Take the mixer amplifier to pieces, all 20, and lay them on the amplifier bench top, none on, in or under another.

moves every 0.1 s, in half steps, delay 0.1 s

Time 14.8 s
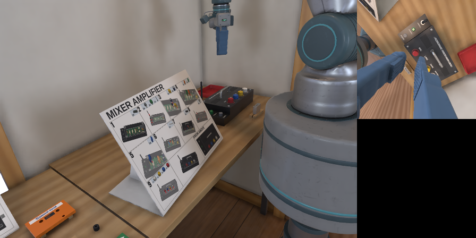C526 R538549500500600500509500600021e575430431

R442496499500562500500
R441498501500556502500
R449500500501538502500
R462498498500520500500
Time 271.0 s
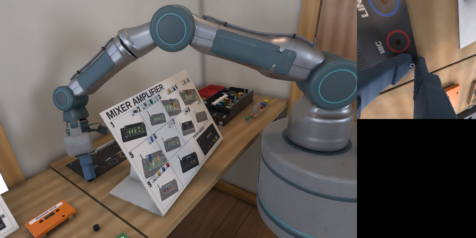C526 R423619401512594469534467412012e498512410

hold
hold
hold
R504498500
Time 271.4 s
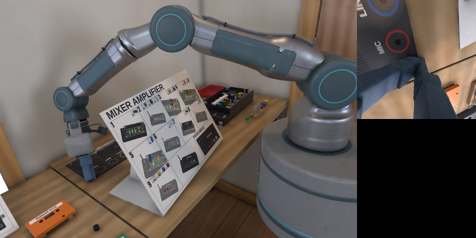C526 R423619400512594469534467412000e498512410

R504496500
R504492500
R504494500
R503488499
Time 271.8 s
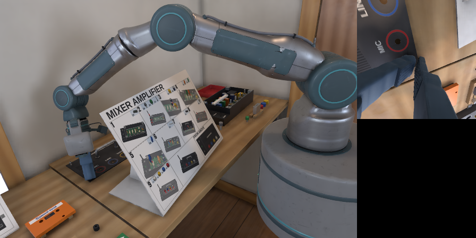C526 R423618400512594469534467412005e498511410

R502482501
R502474501
R502472501
R502480501
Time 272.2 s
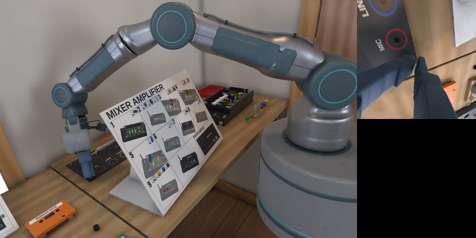C526 R423615400512594469534466412005e499509410

hold
hold
hold
R504496500500500500517
hold
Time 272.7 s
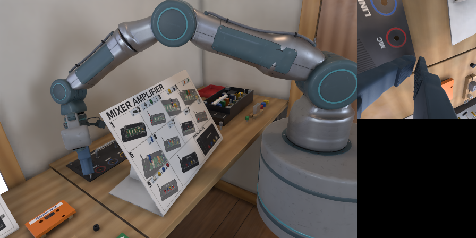C526 R423613400512594469534466412005e499509410

R504498501
R504498501
hold
hold
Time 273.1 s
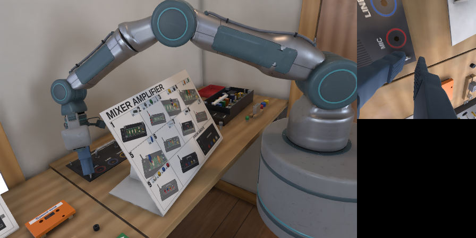C526 R423613401512594469534466412022e499509410

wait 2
R501492498502510501500
R500486500504522501508
R497486501508540503500
R496492501512554502500
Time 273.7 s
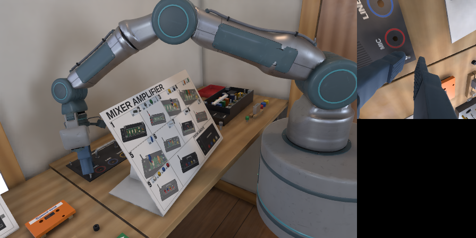C526 R422612400508595469524468408022e501504409

R494494501514562501500
R494494501514564499500
R496494502514564500500
R496496503514564498500
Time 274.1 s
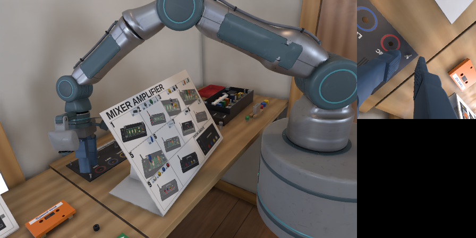C526 R421612401496598478480478405030e504498406

R497496503513564494500
R497496503510564494500
R499498503511562494500
R501498502511562492500
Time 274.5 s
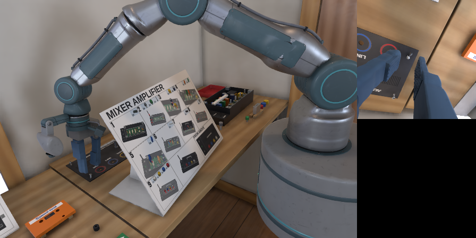C526 R419612401493599490437487423030e505496403

R501498501510562491500
R500500503508560491500
R501500503506550492500
R502502501504538493500
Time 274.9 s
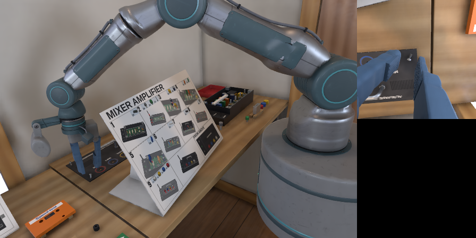C526 R419612402497600499410497458030e503500400

R503504499502524496500
R503506499501512498500
R502504501
R502500501
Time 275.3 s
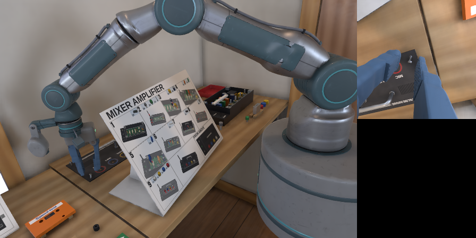C526 R419614402501600500404501472030e502502400

hold
hold
R502506499
R504514499
R504516499
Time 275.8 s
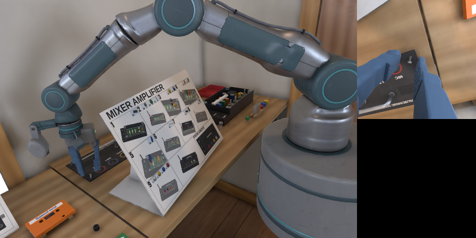C526 R419615401500600500404501472030e501503400

R504510501
R506506502
R510502503
R512500503499502502500
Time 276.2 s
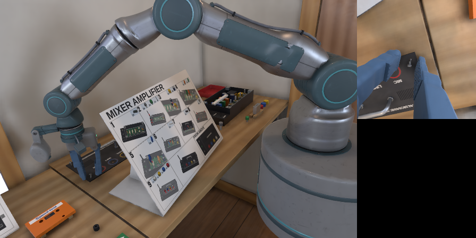C526 R419618402500600500404501472030e501503400

R512498503499506502500
R512496503500514500500
R512496503500524500500
R512496501500534500500
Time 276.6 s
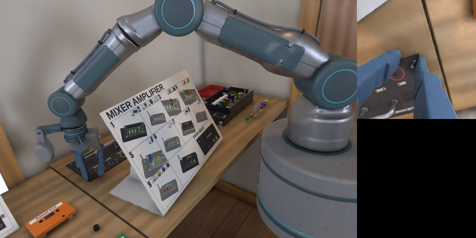C526 R421618402500600500402500479030e502501400

R512496500500542500500
R512496499500546500500
R512496498500546500500
R512496497500544500500
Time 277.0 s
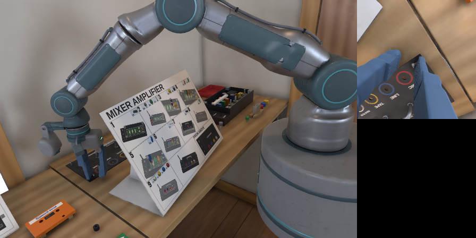C526 R423618402500600500401500511030e503500400

R513498494500538500500
R515498494500526500500
R515498493500516500500
R515500495500508500500
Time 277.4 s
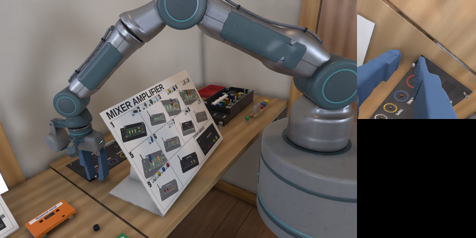C526 R426618401500600500406500535030e504498400

R515500494
R515498494
R515498494
R515498494
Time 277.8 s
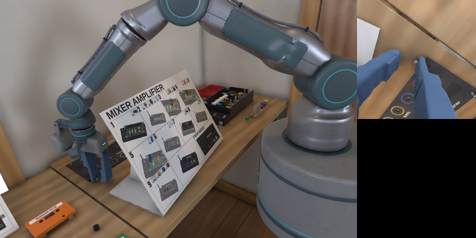C526 R428618400500600500407500537030e505496399

R515498494
hold
hold
R501490502
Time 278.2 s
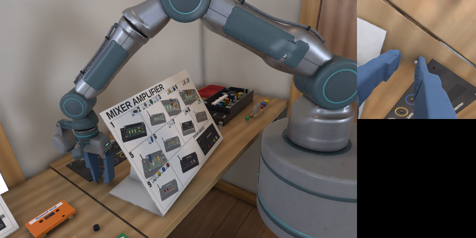C526 R430618399500600500407500537030e506495398

R498480505
R495468504
R495464504
R496474501
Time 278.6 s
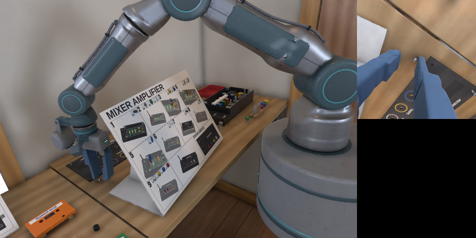C526 R429614400500600500407500537030e507493399

hold
hold
hold
R501484502501498502488
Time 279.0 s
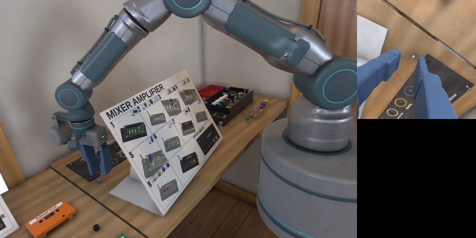C526 R429612400500600500407500537030e507493399

R495472509501494502500
R477466519503478507500
R458468530503460514500
R442474537503446518500
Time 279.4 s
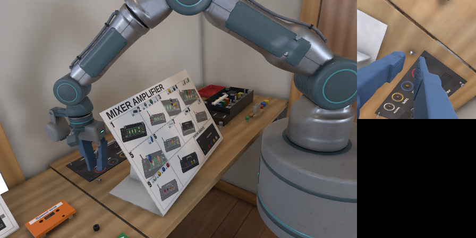C526 R425608402496600501403496525018e508491400

R433484543502442520500
R430492543498440522500
R430498545496440522500
R430506544495440522500
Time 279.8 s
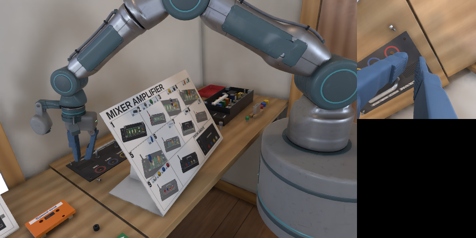C526 R410605411482598496403482483018e505497407

R434518542493442521500
R450526533492450516500
R464532523494462513500
R480530509495480509500
